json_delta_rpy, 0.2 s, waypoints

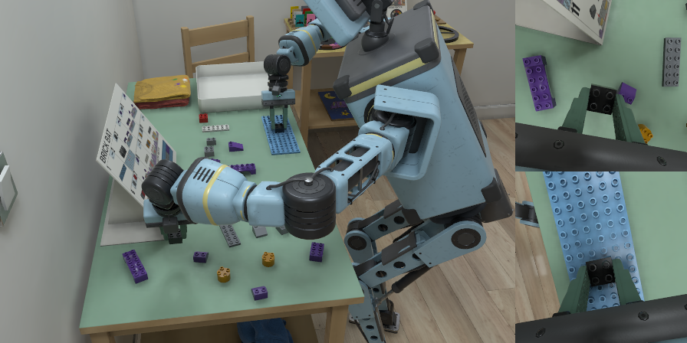R 427 -224 28, -10 29 -95, 93 36 1, 30. L 538 456 96, 11 -29 -95, -93 -36 0, 30. Base. Camera 125 1266 893, 20 -79 -57, -97 -24 -1

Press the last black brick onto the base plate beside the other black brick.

{"right": {"position": {"x": -0.5, "y": -0.2, "z": -1.0}, "rotation": {"roll": -0.1, "pitch": 0.2, "yaw": 0.0}, "grip": 0.00}, "left": {"position": {"x": 0.1, "y": -0.2, "z": 0.1}, "rotation": {"roll": 0.0, "pitch": 0.0, "yaw": 0.1}, "grip": 0.00}, "base": {"forward": 0.2, "left": 0.1, "turn_left": 0.0}}
